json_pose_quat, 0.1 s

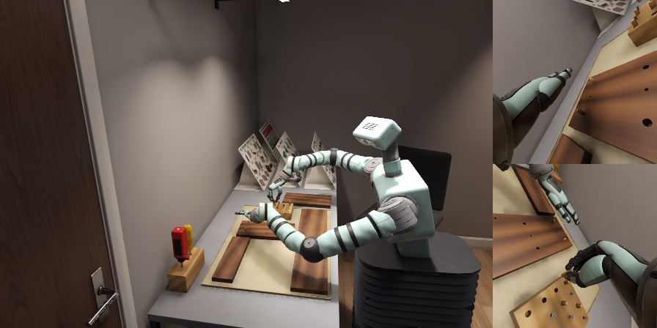R 580 -208 110, 2 1 -100, 93 38 2, 0, tips 13 33 104, 20 46 105, 6 45 104. L 683 -36 47, 26 -21 -94, -70 63 -34, 25, tips 46 -87 64, 22 -120 81, 3 -129 86. Base. Camera 349 1390 821, 21 -93 -31, -98 -21 -4
{"right": {"position": [0.580, -0.208, 0.110], "rotation": [0.004, 0.557, 0.830, 0.011], "gripper": 0.000, "thumb": [0.013, 0.033, 0.104], "index": [0.020, 0.046, 0.105], "middle": [0.006, 0.045, 0.104]}, "left": {"position": [0.683, -0.036, 0.047], "rotation": [0.075, -0.401, 0.900, -0.153], "gripper": 0.025, "thumb": [0.046, -0.087, 0.064], "index": [0.022, -0.120, 0.081], "middle": [0.003, -0.129, 0.086]}, "base": [0.000, 0.000, 0.000]}

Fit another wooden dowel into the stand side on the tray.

{"right": {"position": [0.589, -0.168, 0.113], "rotation": [0.009, 0.490, 0.871, 0.023], "thumb": [0.013, 0.037, 0.102], "index": [0.019, 0.044, 0.104], "middle": [0.005, 0.043, 0.104]}, "left": {"position": [0.647, -0.008, 0.054], "rotation": [0.061, -0.375, 0.915, -0.138], "thumb": [0.046, -0.088, 0.062]}}
